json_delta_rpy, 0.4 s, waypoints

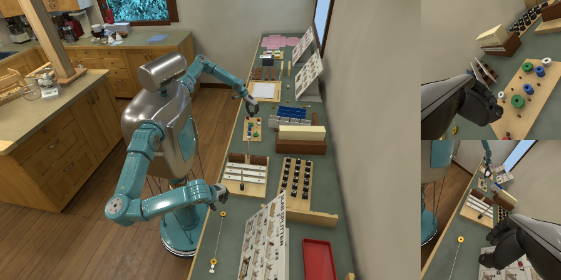R 374 -359 1073, 0 0 -100, 42 91 0, 32, tips 15 23 125, 21 71 126, 4 70 125. L 406 502 948, 0 0 -100, -98 17 0, 13, tips 16 -31 124, 21 -60 125, 4 -60 126. Base. Camera 566 -921 1893, -25 73 -63, 96 25 -9

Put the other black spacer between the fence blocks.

{"right": {"position": {"x": 0.5, "y": 0.2, "z": -0.5}, "rotation": {"roll": -0.3, "pitch": -0.1, "yaw": 0.6}, "thumb": {"thumb_x": 0.1, "thumb_y": -0.2, "thumb_z": 0.0}, "index": {"index_x": 0.0, "index_y": 0.8, "index_z": 0.0}, "middle": {"middle_x": 0.0, "middle_y": -0.2, "middle_z": 0.0}}, "left": {"position": {"x": 2.1, "y": -52.3, "z": 73.1}, "rotation": {"roll": -0.1, "pitch": -0.1, "yaw": -0.9}, "grip": 0.00, "thumb": {"thumb_x": -0.1, "thumb_y": -17.0, "thumb_z": -5.9}, "index": {"index_x": 0.0, "index_y": 8.0, "index_z": -3.0}, "middle": {"middle_x": 1.1, "middle_y": 9.0, "middle_z": -4.0}}, "base": {"forward": 0.1, "left": -0.3, "turn_left": 0.0}}
